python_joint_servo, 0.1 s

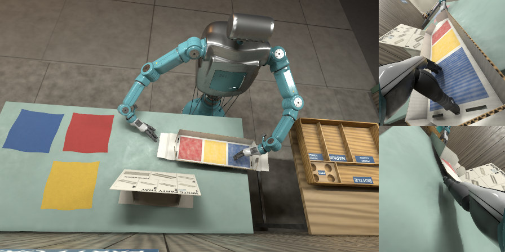R joints 17 55 -7 52 112 -71 -103, 425 -511 769, 20 13 -97, 55 81 22, 30, tips 56 104 74, 27 143 97, 4 153 102. L joints 69 32 -79 65 105 -48 -63, 567 135 816, 7 -6 -100, -22 97 -8, 96, tips 15 13 123, 21 -106 124, 4 -106 126. Torso joints 304. Base. Camera 960 -376 2076, -42 11 -90, 0 99 13
right.servo_j([0.301, 0.955, -0.122, 0.900, 1.952, -1.235, -1.799])
right.gripper.move(0.030)
right.move_thumb(0.056, 0.104, 0.074)
right.move_index(0.027, 0.143, 0.097)
right.move_middle(0.004, 0.153, 0.102)
left.servo_j([1.203, 0.559, -1.377, 1.136, 1.839, -0.837, -1.096])
left.gripper.move(0.096)
left.move_thumb(0.015, 0.013, 0.123)
left.move_index(0.021, -0.106, 0.124)
left.move_middle(0.004, -0.106, 0.126)
torso.move(0.304)
base.move(0.000, 0.000, 0.000)

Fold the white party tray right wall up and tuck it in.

right.servo_j([0.305, 0.952, -0.124, 0.901, 1.949, -1.232, -1.796])
left.servo_j([1.186, 0.559, -1.365, 1.128, 1.854, -0.830, -1.124])
left.gripper.move(0.089)
left.move_thumb(0.016, 0.008, 0.124)
